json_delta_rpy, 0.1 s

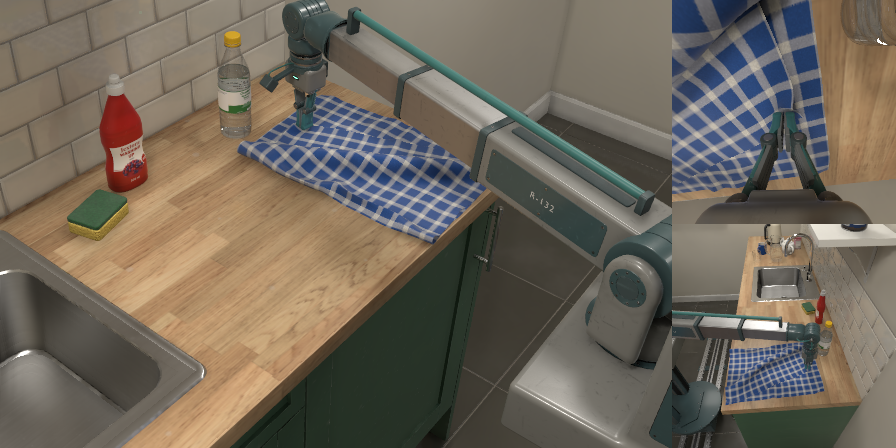R 830 -179 191, 0 0 -100, 99 -15 0, 1. Base. Camera -102 983 1124, 46 -63 -63, -79 -61 4

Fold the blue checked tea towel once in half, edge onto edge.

{"arm": {"position": {"x": -0.3, "y": -0.5, "z": 2.1}, "grip": 0.00}}
